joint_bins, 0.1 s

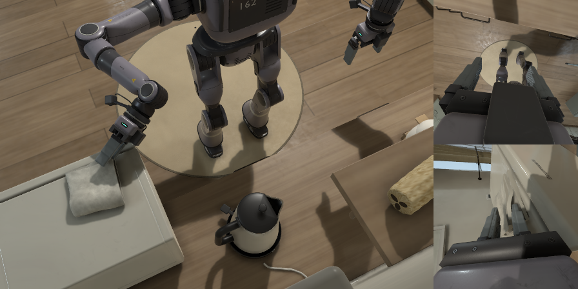R joints 125 77 -116 100 29 -90 -22, 478 -626 1200, 39 -85 -35, -36 20 -91, 26. L joints 122 34 -101 87 -64 98 -127, 458 184 1166, 0 0 -100, 0 -100 0, 94. Torso joints 414. Camera 979 -523 2121, -41 17 -90, 42 91 -2

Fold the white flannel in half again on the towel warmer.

129 130 129 133 128 124 128 71 128 128 128 128 128 128 128 255 128
